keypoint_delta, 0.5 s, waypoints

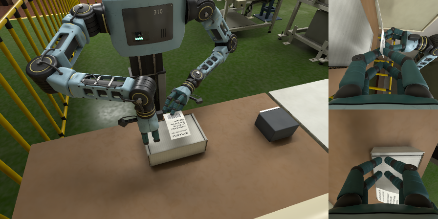R -70 561 420, 0 100 1, -27 -1 96, 4, tips 18 -9 131, 19 10 131, -19 10 131, -19 -10 131. L 2 545 539, -55 11 -83, -1 -99 -13, 0, tips 18 4 130, 19 -5 131, -19 -5 130, -19 4 130. Base. Camera 696, -2 70 71, 100 3 0

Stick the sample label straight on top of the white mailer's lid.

R501500500499500505502500496t500500500i500500500m500500500r500499501 L494493482492573521488566538t500473481i500542460m500540463r500461462 B500500500
